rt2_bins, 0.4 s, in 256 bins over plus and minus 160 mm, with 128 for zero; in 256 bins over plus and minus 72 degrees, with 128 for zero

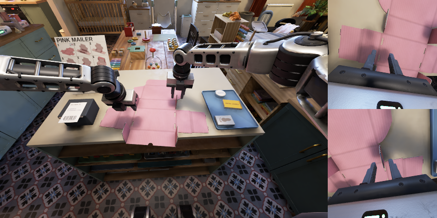R 549 -82 83, 7 2 -100, -10 -99 -3, 35. L 469 137 91, 34 -9 -94, -11 -99 5, 35. Base. Camera 118 -2 477, 66 -2 -75, -3 -100 0

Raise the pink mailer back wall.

0 129 126 130 126 127 127 174 66 134 109 125 108 126 173 128 128 128
